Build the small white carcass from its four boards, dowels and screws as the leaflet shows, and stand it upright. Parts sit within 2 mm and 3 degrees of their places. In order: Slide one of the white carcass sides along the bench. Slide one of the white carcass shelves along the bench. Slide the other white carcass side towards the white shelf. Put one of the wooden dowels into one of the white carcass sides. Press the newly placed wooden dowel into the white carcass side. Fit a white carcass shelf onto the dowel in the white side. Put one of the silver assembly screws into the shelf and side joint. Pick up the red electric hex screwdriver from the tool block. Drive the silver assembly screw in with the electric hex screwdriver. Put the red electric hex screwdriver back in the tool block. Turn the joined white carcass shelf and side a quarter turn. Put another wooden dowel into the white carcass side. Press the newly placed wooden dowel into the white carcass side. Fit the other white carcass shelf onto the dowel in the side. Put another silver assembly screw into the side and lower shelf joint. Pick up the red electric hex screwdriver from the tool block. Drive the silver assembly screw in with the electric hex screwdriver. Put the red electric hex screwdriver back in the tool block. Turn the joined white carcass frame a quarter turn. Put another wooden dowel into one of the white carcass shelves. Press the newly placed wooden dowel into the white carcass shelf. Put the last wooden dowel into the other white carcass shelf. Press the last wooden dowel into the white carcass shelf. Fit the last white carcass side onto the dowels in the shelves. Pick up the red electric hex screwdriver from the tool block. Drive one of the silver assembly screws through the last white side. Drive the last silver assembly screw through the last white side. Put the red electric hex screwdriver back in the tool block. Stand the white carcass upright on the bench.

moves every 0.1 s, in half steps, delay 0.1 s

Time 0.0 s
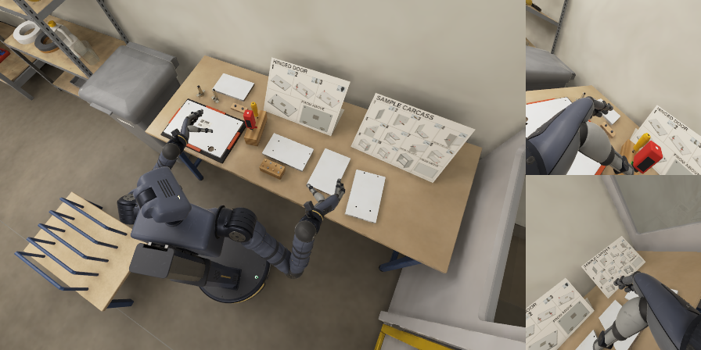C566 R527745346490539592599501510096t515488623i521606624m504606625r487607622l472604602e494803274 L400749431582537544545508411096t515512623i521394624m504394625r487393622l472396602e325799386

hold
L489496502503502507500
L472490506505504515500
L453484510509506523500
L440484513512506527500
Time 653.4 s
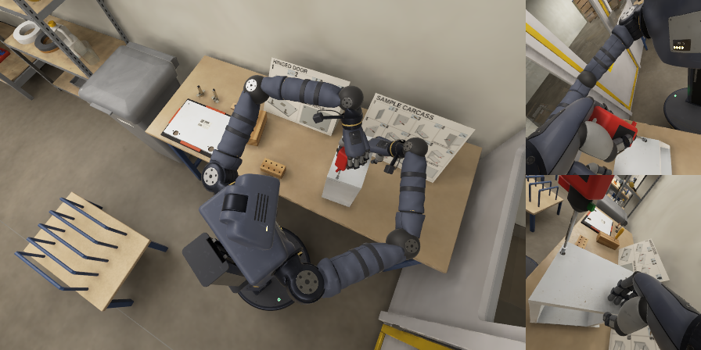C566 R575751374498600503428497569021t515529624i521565625m504565625r487566622l472568609e580722285 L544712355500600504477496597030t533475623i518426626m503434624r488438621l472417610e471678408

hold
L507518508
L507518508
L507520508
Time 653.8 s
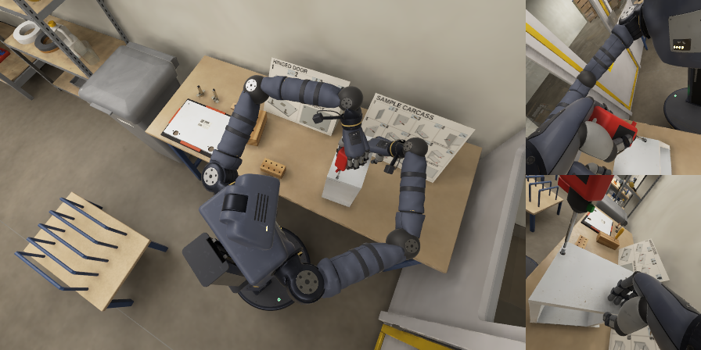C566 R575751374498600503428497569021t515529624i521565625m504565625r487566622l472568609e580722285 L543713355500600504477496597030t533475623i518426626m503434624r488438621l472417610e471678409

hold
hold
L505518507
L505520507
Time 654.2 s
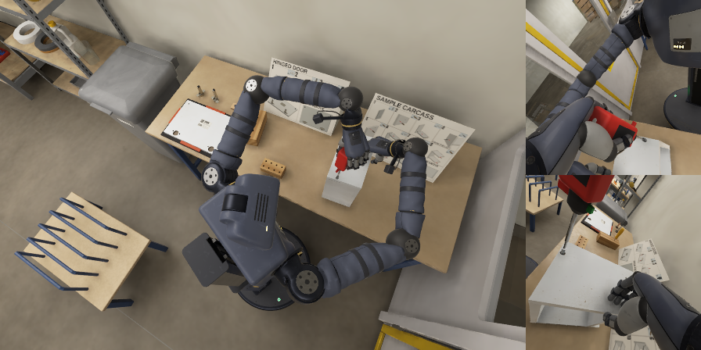C566 R575751374498600503428497569021t515529624i521565625m504565625r487566622l472568609e580722285 L544713355500600504477496597030t533475623i517426626m503434624r488438621l472417610e471678409

hold
Ri502515502 Lt488456479
L507518508
L507520508
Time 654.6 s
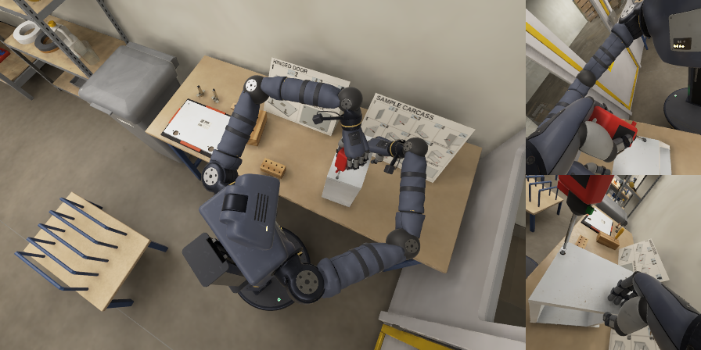C566 R575751374498600503428497569021t515529624i521565625m504565625r487566622l472568609e580722285 L543713355500600504477496597030t533475623i517426626m503434624r488438621l472417610e471678409

hold
hold
hold
Ri501514503 L505518505t487456478
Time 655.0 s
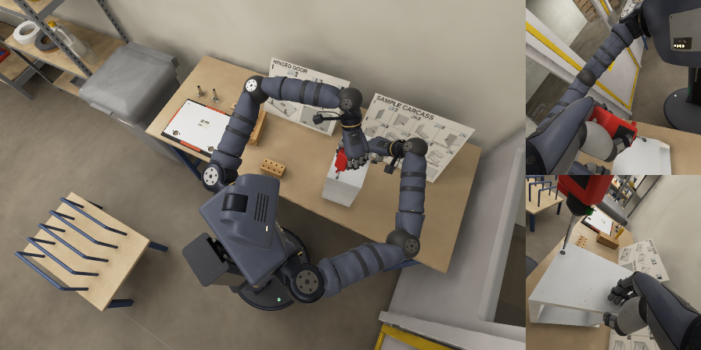C566 R575752374498600503428497569021t515529624i521565625m504565625r487566622l472568609e580722285 L544714355500600504477496597030t533475623i517426626m503434624r488438621l472417610e471678409

hold
hold
hold
Lt486456479
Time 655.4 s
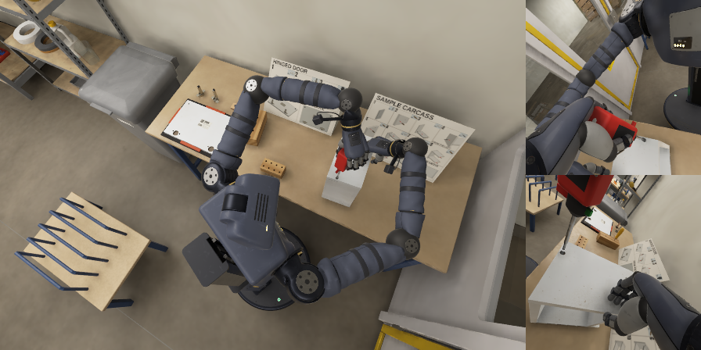C566 R575752374498600503428497569021t515529624i521565625m504565625r487566622l472568609e580722285 L543714355500600504476496597030t533475623i517426626m503434624r488438621l472417610e471678409

hold
Ri500514503
hold
hold
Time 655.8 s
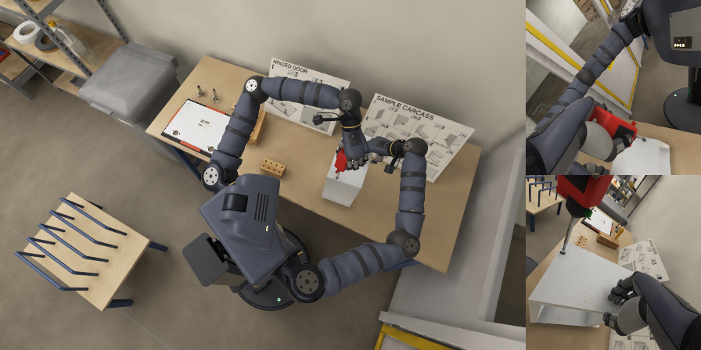C566 R575752374498600502428497569021t515529624i521565625m504565625r487566622l472568609e580722285 L543715355500600504476496597030t533475623i517426626m503434624r488438621l472417610e471678409

hold
Ri501514503 L507516508
L505518507t485456478i503532489
L505520505
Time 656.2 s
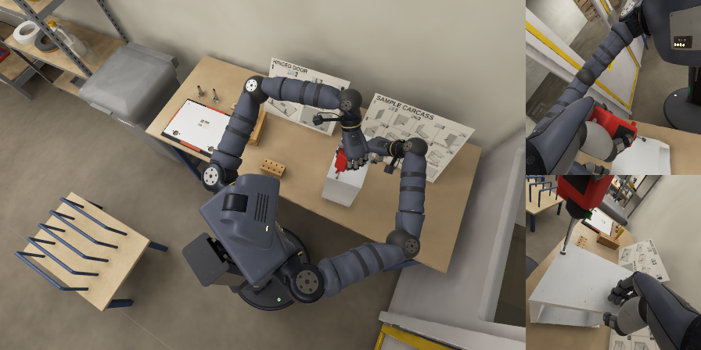C566 R575751374498600502428497569021t515529624i521564625m504565625r487566622l472568609e580722285 L544715355500600504476496597030t533475623i517426626m503434624r488438621l472417610e471679409

L507520506
L507522508
hold
hold
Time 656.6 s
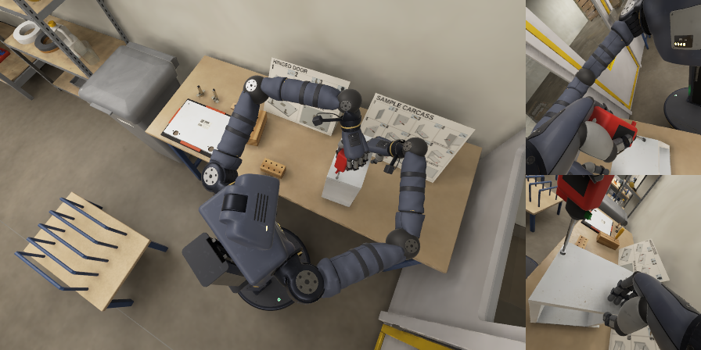C566 R575751374498600503428497569021t515529624i521564626m504565625r487566622l472568609e580722285 L543715355500600504476496597030t533475623i517426625m503434624r488438621l472417610e471679409

L507522506t484455478
hold
L505522507
hold
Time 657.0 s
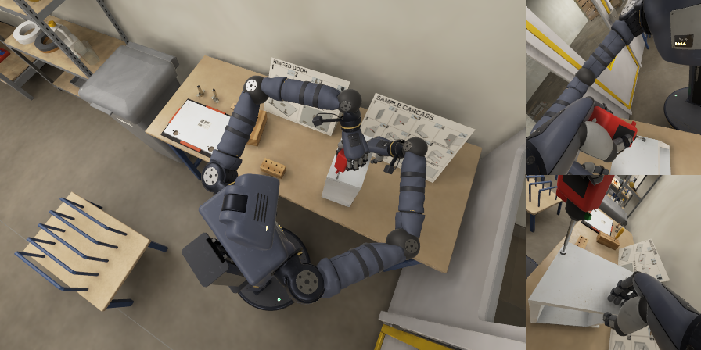C566 R575751374498600503428497569021t515529624i521564626m504565625r487566622l472568609e580722285 L543716355500600504476496597030t533475623i517426625m503434624r488438621l472417610e471679409

hold
Ri502515502 L507520506
L507520506
Lt483455478
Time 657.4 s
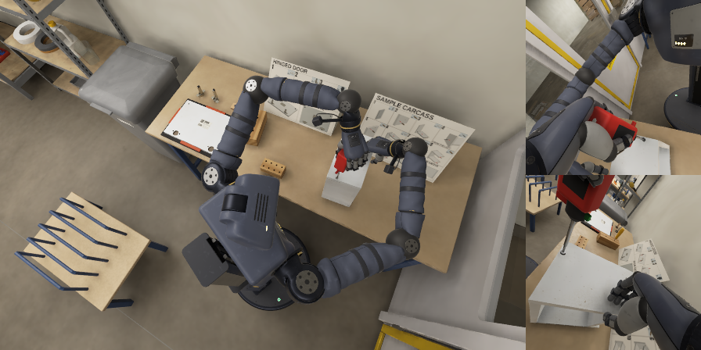C566 R575751374498600503428497569021t515529624i521564626m504565625r487566622l472568609e580722285 L543716355500600504475496597030t533475623i517426625m503434624r488438621l472417610e471679410

L505520505
Ri501515503 L505520505
L505520505
L505520505
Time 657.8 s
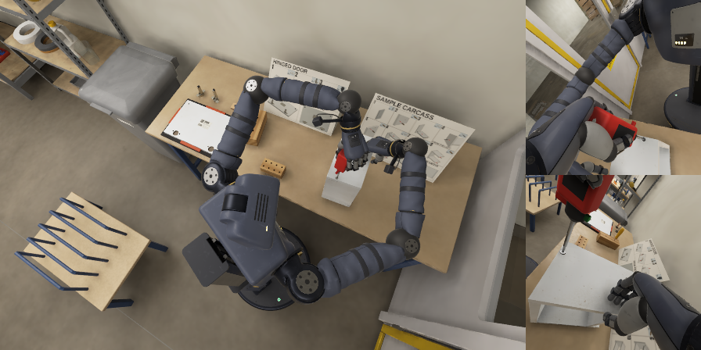C566 R575752374498600503428497569021t515529624i521565625m504565625r487566622l472568609e580722285 L544716355500600504475496597030t533475623i517426625m503435624r488438621l472417610e471679410

L505520505
L505520505t481455478
L505520505
L505520505
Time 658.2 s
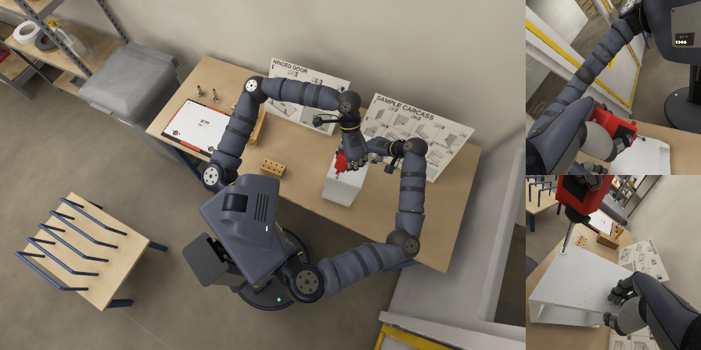C566 R575751374498600503428497569021t515529624i521565625m504565625r487566622l472568609e580722285 L544717355500600504475496597030t533475623i517426625m503435624r488438621l472417610e471679410

L505520505
L503522505
hold
Ri500515503
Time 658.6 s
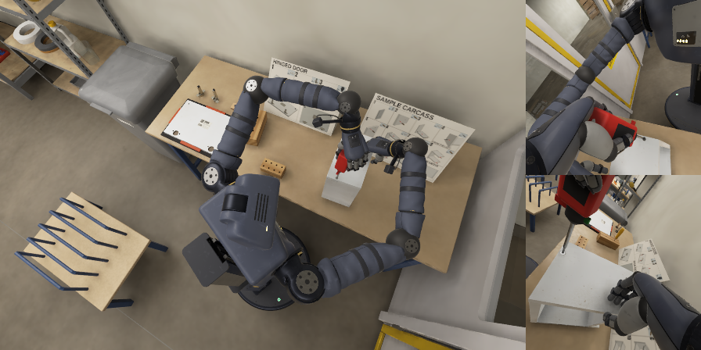C566 R575751374498600502428497569021t515529624i521565625m504565625r487566622l472568609e580722285 L544717355500600504474496597029t534475623i516426625m503435624r488438621l472417610e471679410

hold
hold
L505522505
hold
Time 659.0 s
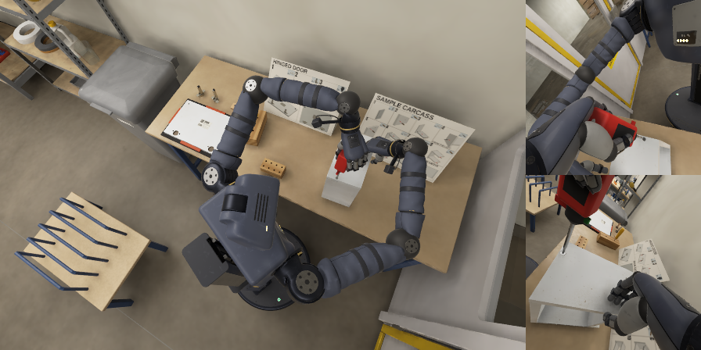C566 R575751374498600503428497569021t515529624i521564626m504565625r487566622l472568609e580722285 L544717355501600504474496596029t534475623i516426625m503435624r488438621l472417610e470679410

hold
L503524505
Ri501515502 Lt489456479i504531490
hold
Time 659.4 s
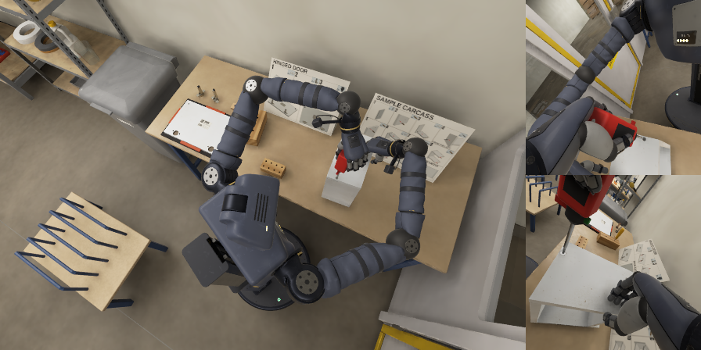C566 R575751374498600503428497569021t515529624i521564626m504565625r487566622l472568609e580722285 L544717355501600504474496597029t534475623i516426625m503435624r488438621l472417610e471679410

L503522507
Ri501515502 L503522507
hold
hold
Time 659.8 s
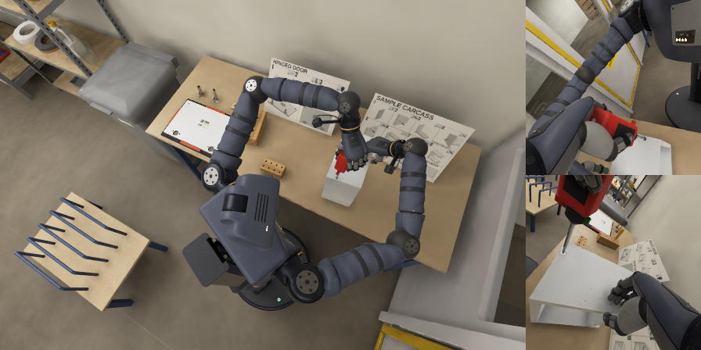C566 R575751374498600503428497569021t515529624i521565625m504565625r487566622l472568609e580722285 L544717355501600504475496597028t536474622i517426625m503436623r488438621l472417610e471679410

L501524504
hold
hold
hold
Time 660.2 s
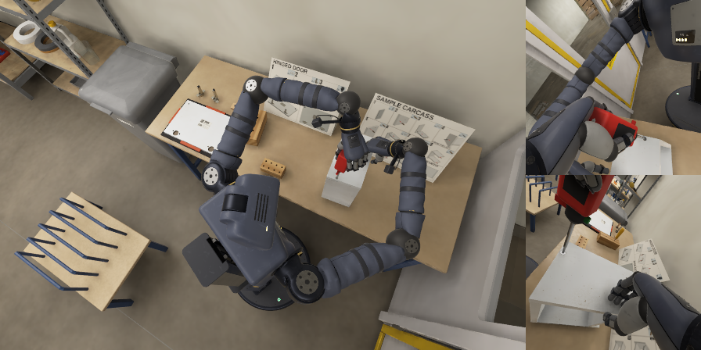C566 R575752374498600502428497569021t515529624i521565625m504565625r487566622l472568609e580722285 L544717355502600504475496597028t536474622i517426625m503436623r488438621l472417610e470679410

L503522507
hold
hold
Ri501514503 L501524504
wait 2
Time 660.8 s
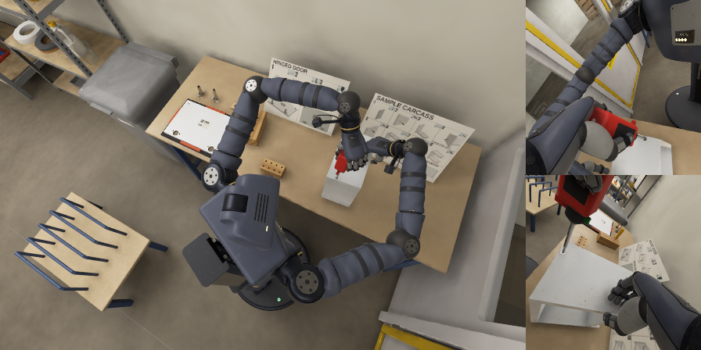C566 R575752374498600502428497569021t515529624i521565625m504565625r487566622l472568609e580722285 L544717355502600504475496597028t536474622i517426625m503436623r488438621l472417610e471680410

L503522507
hold
hold
L501524504
hold
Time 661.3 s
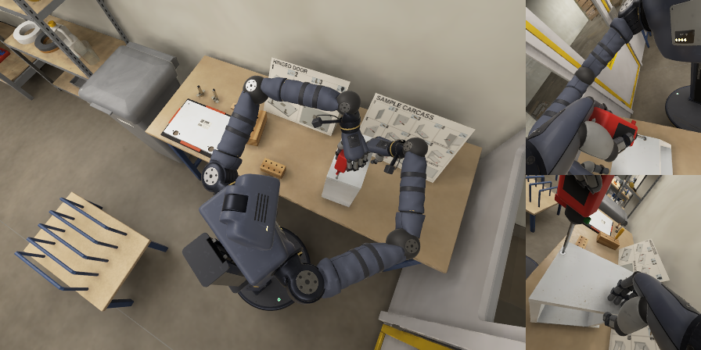C566 R575751374498600503428497569021t515529624i521565625m504565625r487566622l472568609e580722285 L544717355502600504476496597028t536474622i517426625m503436623r488438621l472417610e471680410

hold
L503522507
hold
L503524505
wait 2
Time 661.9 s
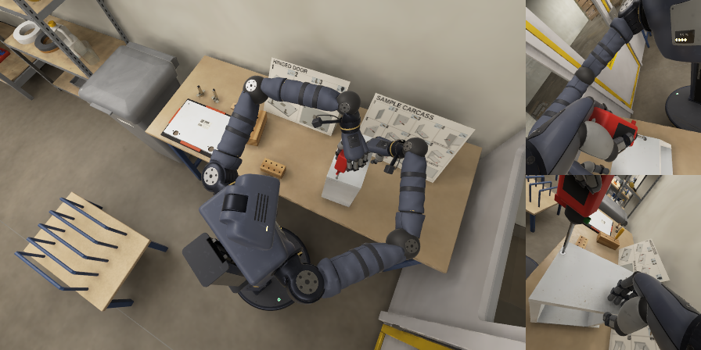C566 R575751374498600503428497569021t515529624i521565625m504565625r487566622l472568609e580722285 L544717355502600504475496597028t536474622i517426625m503436623r488438621l472417610e471680410

hold
L503512507500498502500
L505504507500488500500
L505500505500488500500
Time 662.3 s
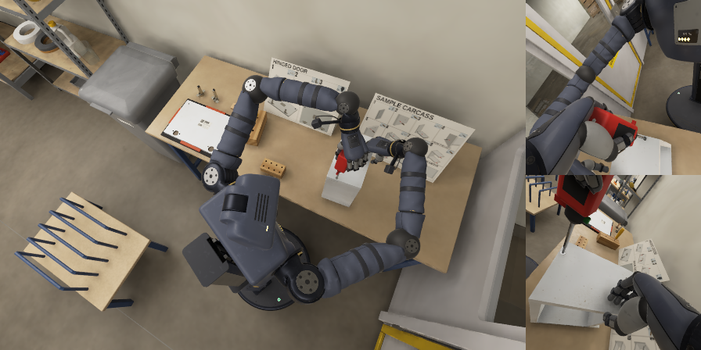C566 R575751374498600503428497569021t515529624i521565625m504565625r487566622l472568609e580722285 L544717355502600505471496596029t536474622i518426626m503435624r488438621l472417610e470679410

L505496505498490502500
L505494505498490502500
L503490505498492502500t490456479m501510496
R504540501i500515502 L503484503498494502500
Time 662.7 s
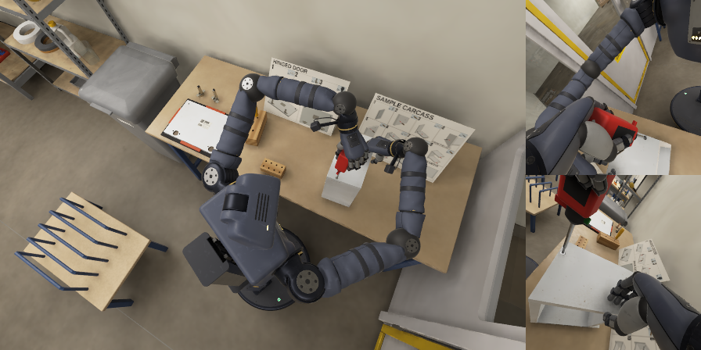C566 R575751374498600502428497569021t515529624i521564625m504565625r487566622l472568609e580722285 L544717356501600506462495592031t532475623i519426626m503433624r488438621l472417610e467677410

L503480503498494502500
L505478505t496456478
L507474506
Ri500514503 L505482505
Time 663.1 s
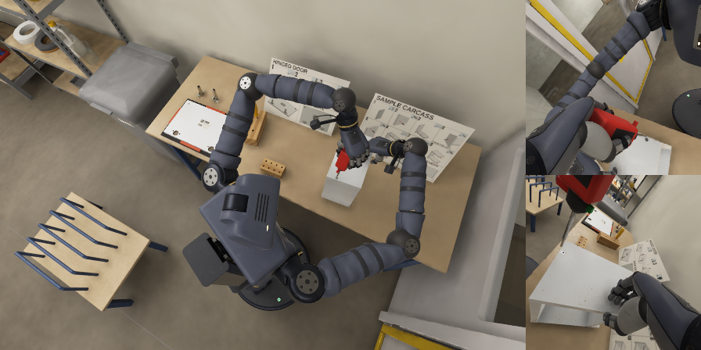C566 R575752374498600502428497569021t515529624i521565625m504565625r487566622l472568609e580722285 L544712356501600505459496591032t530475623i520425626m504432625r488438621l472417610e466675410

Lt498456478m501513494
hold
hold
hold
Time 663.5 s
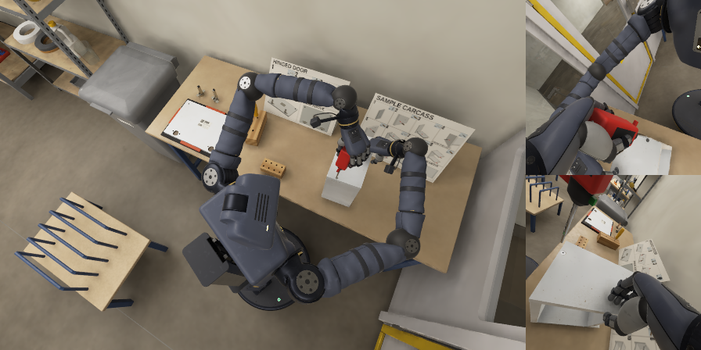C566 R575751374498600502428497569021t515529624i521565625m504565625r487566622l472568609e580722285 L544710356501600505459496591031t532475623i520425626m504432624r488438621l472417610e467674409

Lt497456478m500512495
L507504506
hold
hold
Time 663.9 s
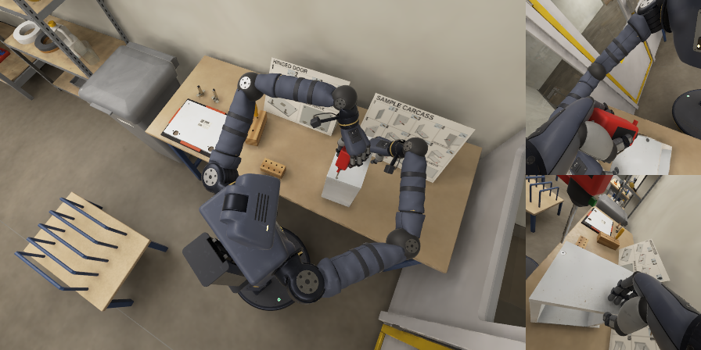C566 R575751374498600502428497569021t515529624i521565625m504565625r487566622l472568609e580722285 L544710356501600505459496591031t533475623i520425626m503433624r488438621l472417610e467674409

hold
R504530501 L484496509493500492500t497456479m501511496
R504518501497500497500i501514503 L463490512485502484500
R502502502 L449484519478502479500
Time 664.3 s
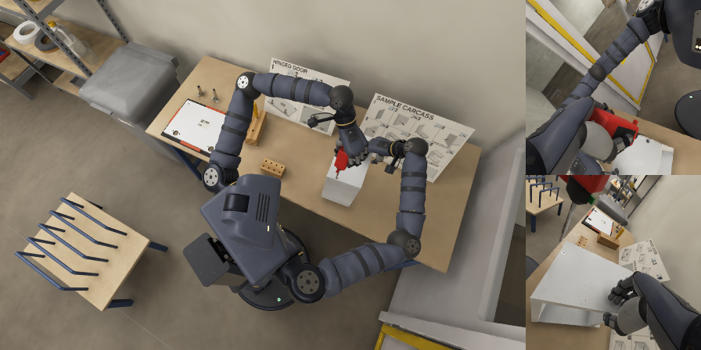C566 R575751373498600502428497569022t515529624i521567626m504565625r487566622l472568609e580722285 L542710356505600502459500591030t535475623i520425626m503434624r488438621l472417610e464675411

R497486503498500498500 L444482522473500476500
R495462503500500498500i500505500 L444482521473496474500
R497446497502500500500i499492498 L447484519473494474500
R499462494i499488497 L449486517472492478500
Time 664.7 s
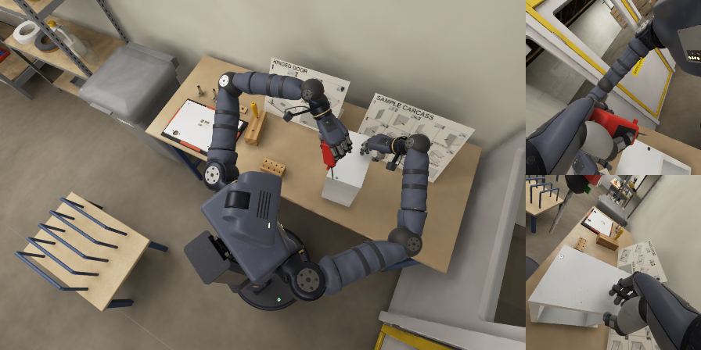C566 R575746374498600502428497569027t515529624i522577628m504565625r487566622l472568609e580720285 L531706360524596483461526588029t537474622i520425626m503435624r488438621l472417610e445684421

Ri500490498 L454488523474488478500
Ri500495499 L461490528474486478500
L463492531472486479500
Ri500499500 L463494531473484482500
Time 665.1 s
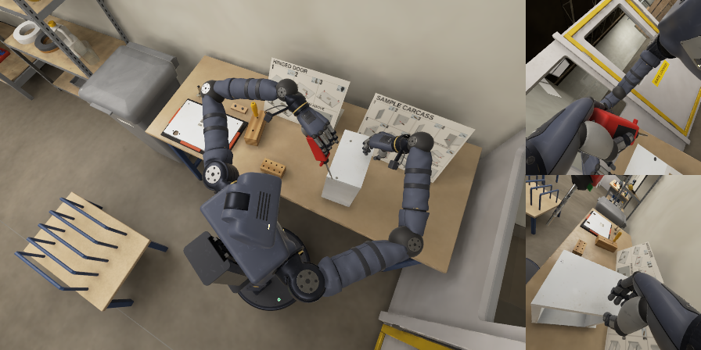C566 R575743373498600502428497569022t515529624i521565625m504565625r487566622l472568609e580718285 L522703364543584468460550577029t537474622i520426626m503435624r488438621l472417610e425696425

L465496531473482482500
R498500498 L466498532473482484500
L468500536474480486500
L469502538474478486500
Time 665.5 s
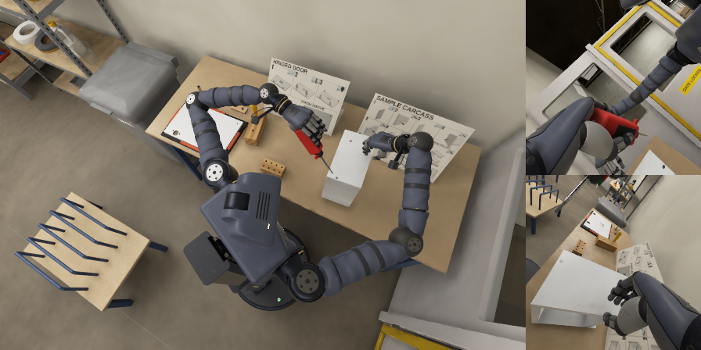C566 R575743373498600502428497569021t515529624i521565625m504565625r487566622l472568609e580718285 L514702371559570459458569559029t537474622i520426626m504435624r488438621l472417610e407707422

L469504538474476486500t495458479i500532489
L469506540476476487500
L468510542476476489500
L468512544475474491500
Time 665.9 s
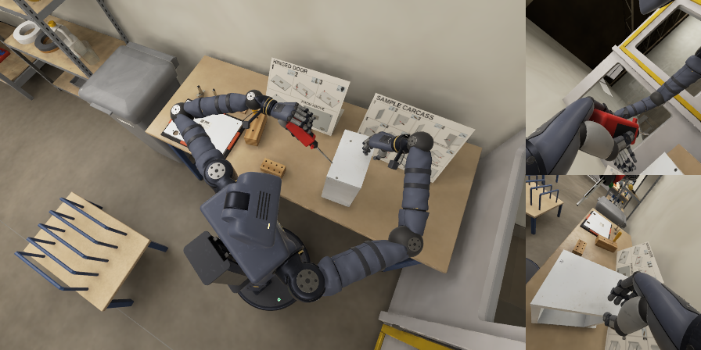C566 R575743373498600502428497569021t515529624i521565625m504565625r487566622l472568609e580718285 L508702380573555460458583536026t540473621i517426625m503436624r488438621l472417610e389712414

L467514546475474492500t491461482i502531490
L467516546477472493500
Re500500502 L467520548479472495500t489462483m501508496e450516450
L465522550478472497500
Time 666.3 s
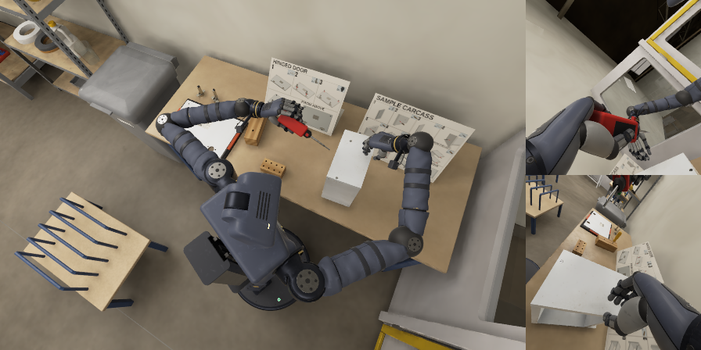C566 R575743373498600502428497569021t515529624i521565625m504565625r487566622l472568609e580718285 L501706391584543468458590511023t541470620i514426625m503437624r488438621l472417610e376713403

L464524552478470497500
L464528552480468500500t487464484i506530491m502509496
L462532553481468502500
L459534555483468504500
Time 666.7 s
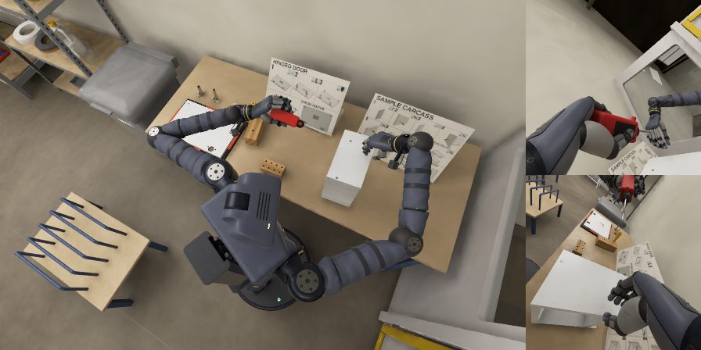C566 R575743373498600502428497569021t515529624i521565625m504565625r487566622l472568609e580718285 L494711404591538482459590487025t541471621i516426625m503436624r488438621l472417610e366717392

L459536555484468507500t487463483i503532489m501509495
L460540553484468509500
L458540552485468511500
L456542552486470515500t486462483i503532490
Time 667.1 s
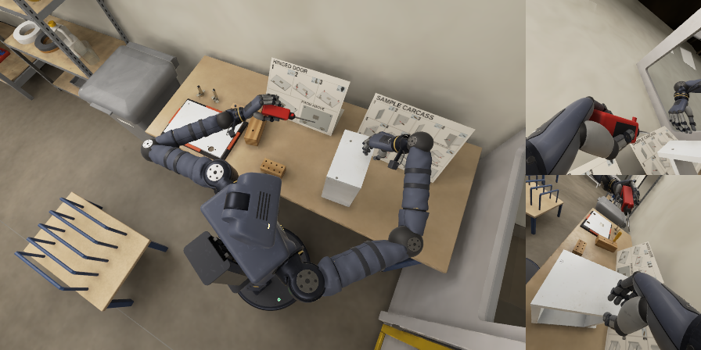C566 R575743373498600502428497569021t515529624i521565625m504565625r487566622l472568609e580718285 L484720416591541499461585465025t540471621i516426625m504436624r488438621l472417610e359722380

L456542552486470517500
L457544548487470520500
L457544546487472522500
L458542544489474524500
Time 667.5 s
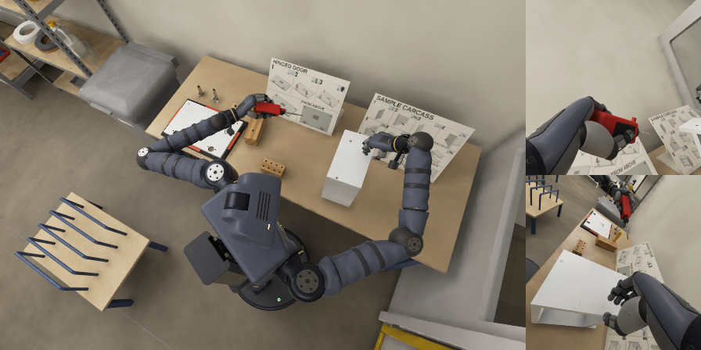C566 R575743373498600502428497569021t515529624i521565625m504565625r487566622l472568609e580718285 L474731428583554514460575448025t539471621i515426625m503435624r488438621l472417610e356723372

L460540542489476524500
L461538538488478526500
L464538535489478530500t486462483i505532490m501511495e499460504
L466536532489480530500
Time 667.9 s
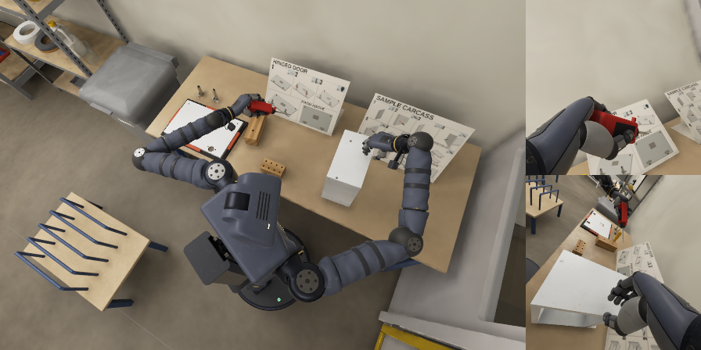C566 R575743373498600502428497569021t515529624i521565625m504565625r487566622l472568609e580718285 L465741438567571522457561434025t539471621i515426625m503435624r488438621l472417610e355718369

L469534530489484530500
L470532526487486532500
L472528525486486534500
L475526521486488534500
